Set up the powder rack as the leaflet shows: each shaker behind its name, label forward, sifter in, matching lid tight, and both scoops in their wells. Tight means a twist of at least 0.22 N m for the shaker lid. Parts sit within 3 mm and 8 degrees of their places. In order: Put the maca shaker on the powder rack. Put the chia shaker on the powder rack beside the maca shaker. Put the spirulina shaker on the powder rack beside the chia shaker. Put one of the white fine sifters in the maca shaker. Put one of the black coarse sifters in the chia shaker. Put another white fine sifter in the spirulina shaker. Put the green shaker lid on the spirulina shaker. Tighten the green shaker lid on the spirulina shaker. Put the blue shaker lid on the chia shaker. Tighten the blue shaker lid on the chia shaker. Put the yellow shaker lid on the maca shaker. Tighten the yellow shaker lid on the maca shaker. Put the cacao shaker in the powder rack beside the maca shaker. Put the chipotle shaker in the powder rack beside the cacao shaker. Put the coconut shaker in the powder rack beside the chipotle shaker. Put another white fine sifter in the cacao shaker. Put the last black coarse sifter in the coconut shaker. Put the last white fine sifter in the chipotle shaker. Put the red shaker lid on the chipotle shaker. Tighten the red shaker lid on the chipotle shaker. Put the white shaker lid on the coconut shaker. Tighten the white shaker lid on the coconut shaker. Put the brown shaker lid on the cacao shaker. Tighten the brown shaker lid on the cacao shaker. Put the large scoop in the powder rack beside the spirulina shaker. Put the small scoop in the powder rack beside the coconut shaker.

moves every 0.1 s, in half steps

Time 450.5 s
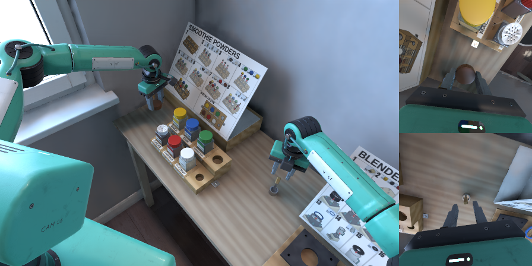C549 R571682362499600500589501455036e603625274 L460678441500600500442501418047e385598391

L503436437498470501500
L504446432498468501500
L509458431500468500500
L514472432500470500500
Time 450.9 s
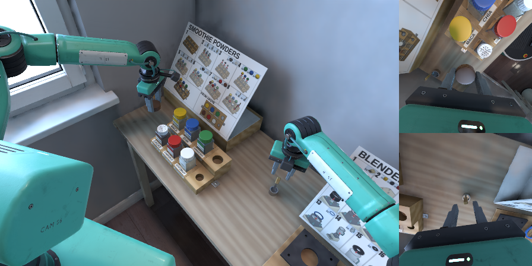C549 R571682362499600500589501455036e603625274 L461668428500600501460501408047e380587388

L521486434498472501500
L527500440498476499500
L526518451499482498500
L519528463500486500500
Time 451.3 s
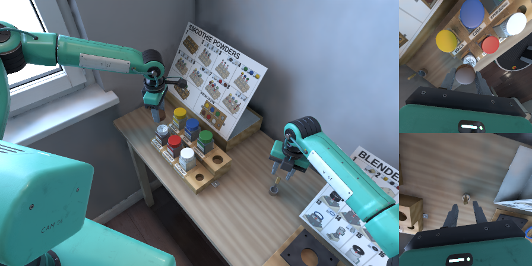C549 R571682362499600500589501455036e603625274 L466668415501600500478501402047e381584387

L512532476
L504532486500496500500
L502528491
L501522496
